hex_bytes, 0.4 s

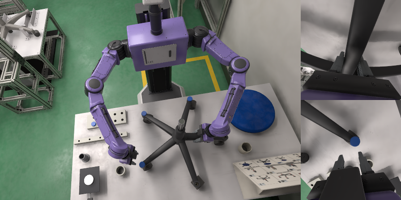R -191 1067 176, 20 98 -5, -21 0 -98, 46. L 163 1098 296, -48 88 2, -2 1 -100, 41. Base. Camera 1211, -8 89 45, 100 9 0

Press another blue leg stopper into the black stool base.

47B5CD7567F07788818277E271A80F6067DC473AC88017FF7FD
